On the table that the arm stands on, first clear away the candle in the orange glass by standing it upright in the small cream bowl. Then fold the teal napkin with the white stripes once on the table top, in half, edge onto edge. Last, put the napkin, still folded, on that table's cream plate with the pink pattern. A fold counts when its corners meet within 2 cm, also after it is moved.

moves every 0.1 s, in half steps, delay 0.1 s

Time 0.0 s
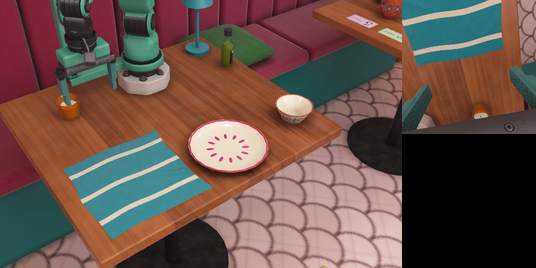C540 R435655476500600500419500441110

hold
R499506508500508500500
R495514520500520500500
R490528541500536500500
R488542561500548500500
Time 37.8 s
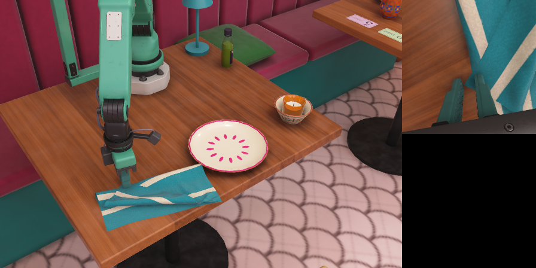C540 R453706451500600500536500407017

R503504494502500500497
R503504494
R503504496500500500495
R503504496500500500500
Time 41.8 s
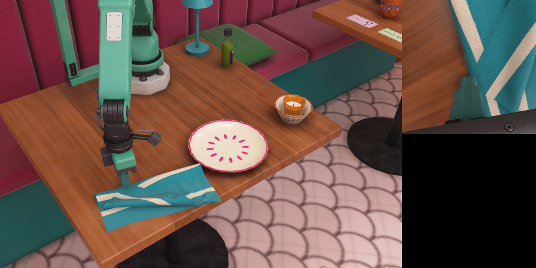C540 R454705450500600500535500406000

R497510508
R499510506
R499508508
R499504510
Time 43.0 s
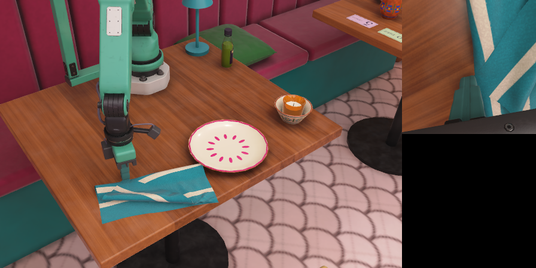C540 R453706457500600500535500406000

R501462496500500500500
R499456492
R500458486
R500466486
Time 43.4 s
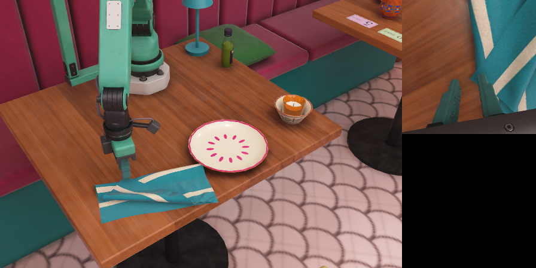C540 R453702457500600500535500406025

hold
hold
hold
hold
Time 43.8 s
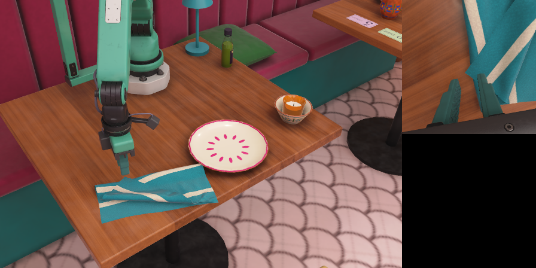C540 R453697455500600500535500406025

R500514500496506499500
R500530500494510499500
R500544500492514499500
R500546498492512499500
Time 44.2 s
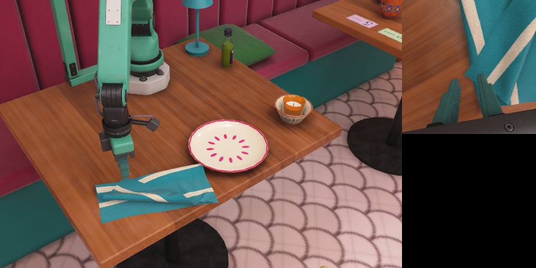C540 R453700455500600498532498405025

R500540498494510499500
R500530500
R500520498
R500510498500500500496
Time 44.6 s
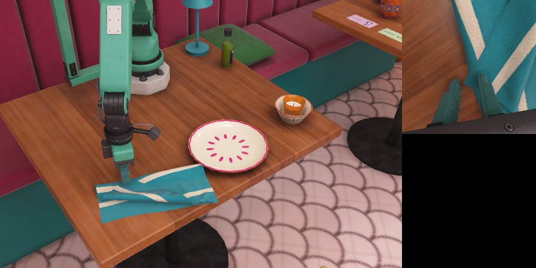C540 R453706455500600495527495404025

R503506496
R503506494500500500491
R503506494
R503506496500500500494
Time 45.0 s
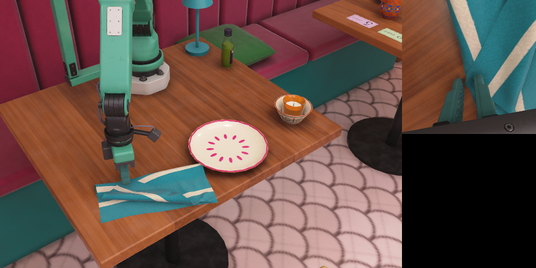C540 R453706454500600494527495404015

R503506494
R503506494502500500497
R503506494
R503506496502500500495
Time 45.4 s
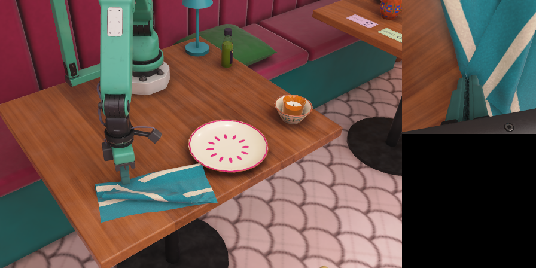C540 R453706453500600494527495404003

R503506496
R501506496
hold
hold
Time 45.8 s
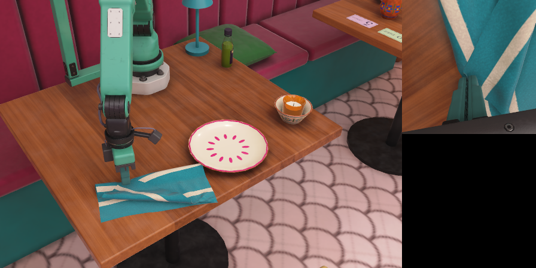C540 R454706452500600495527495404001

hold
R500502500500500500510
R500500500500500500513
R500498500
R500492500
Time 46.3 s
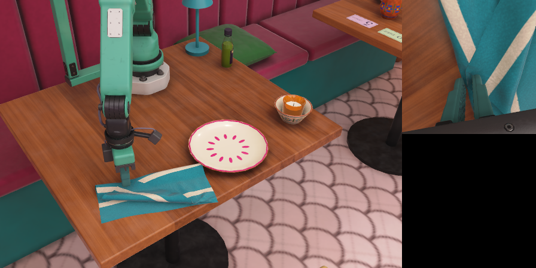C540 R454706452500600495527495404014

R500478500
R498464498500498500510
R490450487502498500500
R476444469504500501517
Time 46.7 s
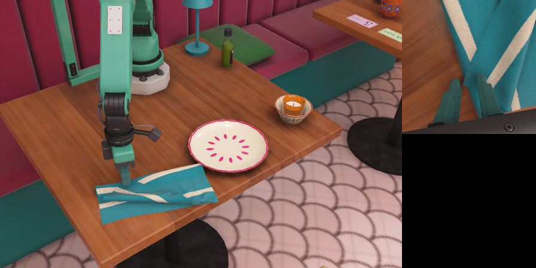C540 R454704452500600495527495404024

R460458448508500501500
R448480435508500499507
R450508435508500499500
R455530444506500499500
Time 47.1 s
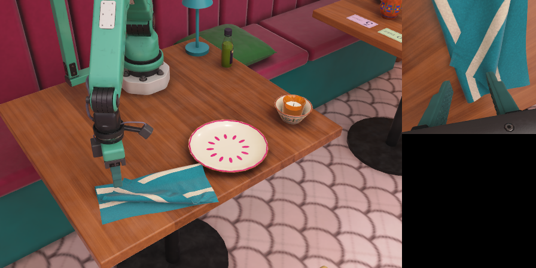C540 R448696445500600498528498404048

R471544464
R484550482502500500500
R495544493
R498534498
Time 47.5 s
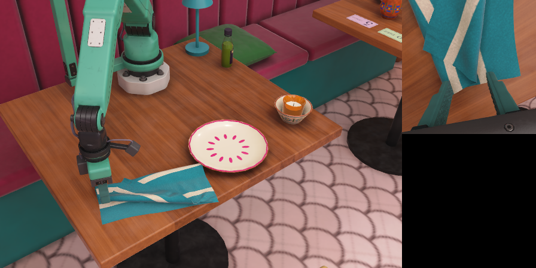C540 R442702438500600501528501404048

R500520500500500500500
R499510504500500500508
R499502508
R496502512500500500517
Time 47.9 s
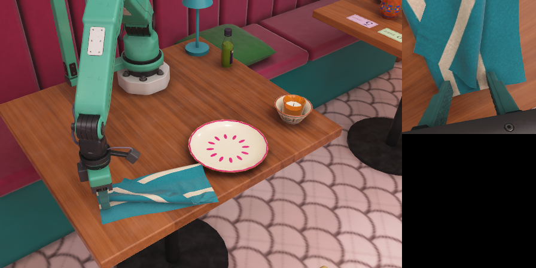C540 R442706437500600501528501404048

R496502514
R496502514502500500508
R498502514
R498502512502500500508
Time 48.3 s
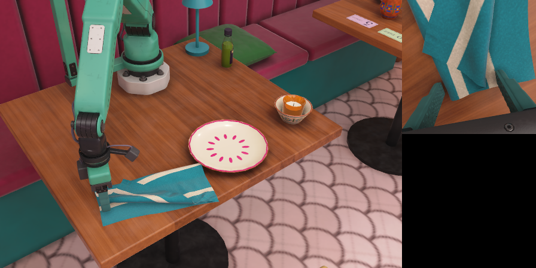C540 R442706439500600501528501404073

R498502512
R497502510
hold
R499496506
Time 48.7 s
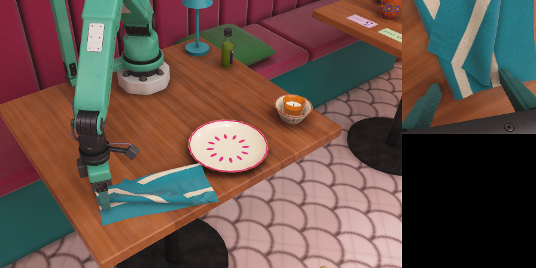C540 R441706441500600501528501404081

R501480506
R505462509
R520448531500500500500
R535446557498500500460
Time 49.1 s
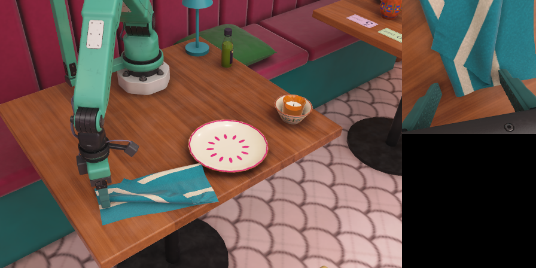C540 R441704442500600502528502404081

R546460577498500500460
R548480581498500500460
R541494568498500500460
R531500553500500500479
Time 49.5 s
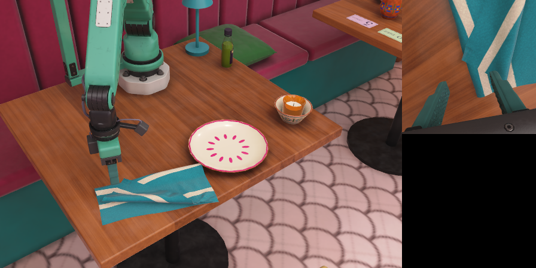C540 R448697452500600500528500404047

R518500531500500500500
R510500515
hold
hold
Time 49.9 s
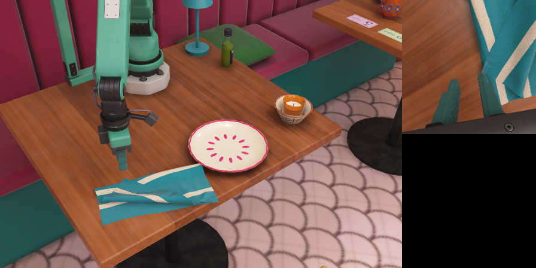C540 R452697459500600500528500404026

hold
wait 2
R502510482496500499500
R504522468494500501500
R504538466492500501500
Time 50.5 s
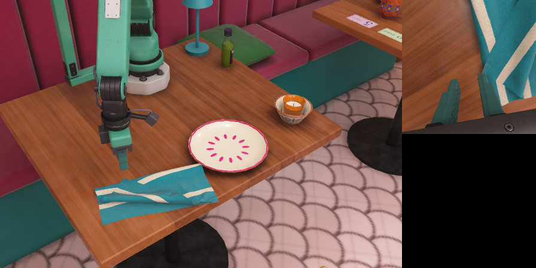C540 R452697459500600500528500404026

R503550474492500501500
R502548486
R501540494
R500524498
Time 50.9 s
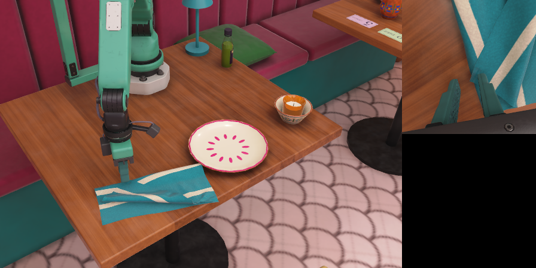C540 R453704454500600496528496404026

R500512498500500500494
R501504494
R501504492500500500488
R501504492
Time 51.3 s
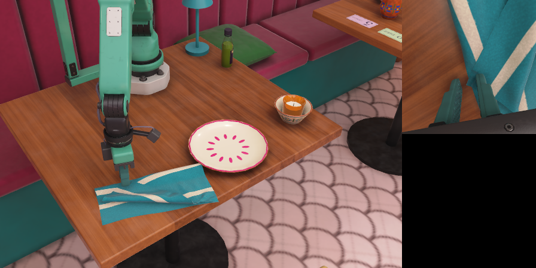C540 R453706453500600495528495404020

R501504494500500500493
R503504492500500500493
R503506494500500500495
R503506494
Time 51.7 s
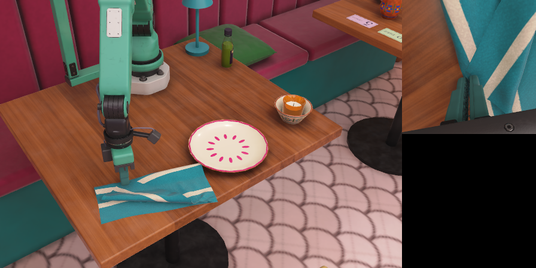C540 R453706452500600495528495404004

R503506494
R501504496
hold
hold
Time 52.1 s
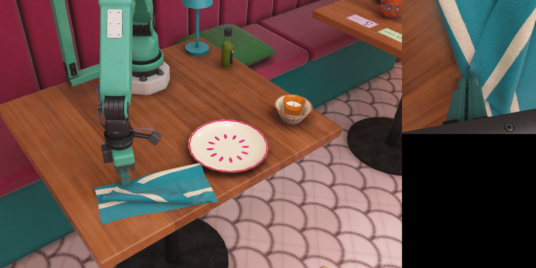C540 R453706451500600494528495404001

R501486496
R502466488500502500500
R501440474500508500500
R501426460502514500500
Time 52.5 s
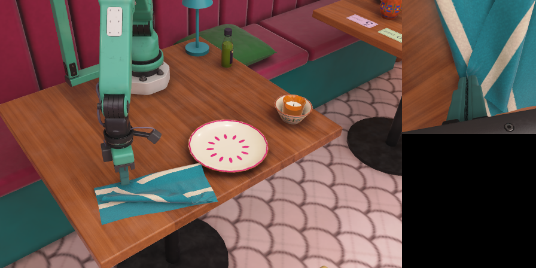C540 R453703450500600494527495404001

R498430441502526498500
R492446424504538499500
R483480413504550499500
R477510412504556499500
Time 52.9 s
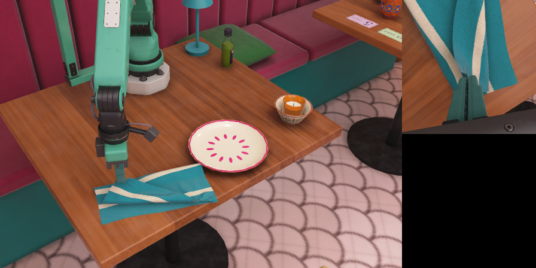C540 R453693440500600496512496401001

R473536418504560499500
R471550430504560499500
R473554442502554498500
R478552457502548500500
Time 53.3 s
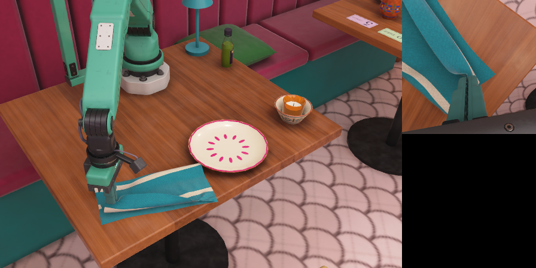C540 R449698427500600499479499402001

R482542469502536500500
R487530480500522500500
R491518489500512500500
R497508494
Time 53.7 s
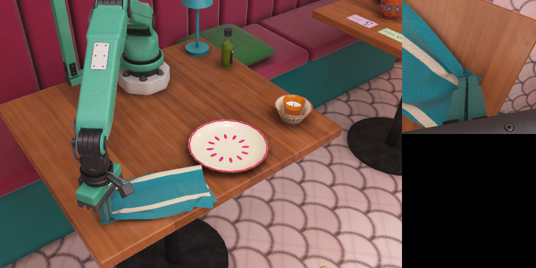C540 R446705422500600500460500408001

hold
hold
hold
R505484511500496500500
R509468525500490500500
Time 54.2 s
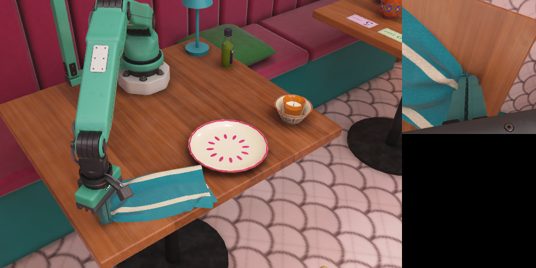C540 R445705421500600500459500409001

R515448540500486500500
R519436555500484500500
R524432564500482500500
R527432570500480500500
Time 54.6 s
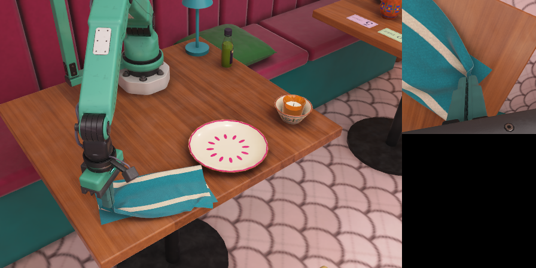C540 R448697428500600500466500406001

R530438575500480500500
R532442579502480500500
R534448579502482500500
R532454575502484500500
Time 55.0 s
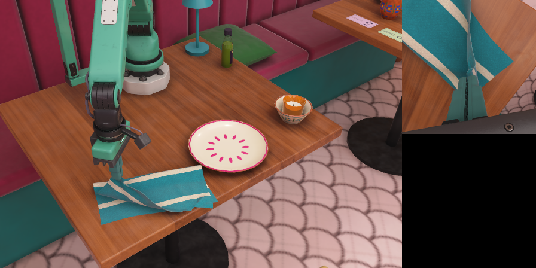C540 R453687440500600500477500403001

R528464562500488500500
R522474549500492500500
R512484530
R506492515502498500500
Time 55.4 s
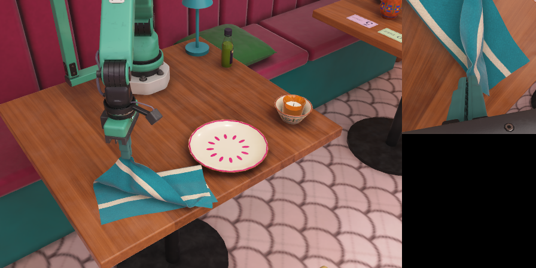C540 R457681450500600499484499401001

hold
hold
hold
hold
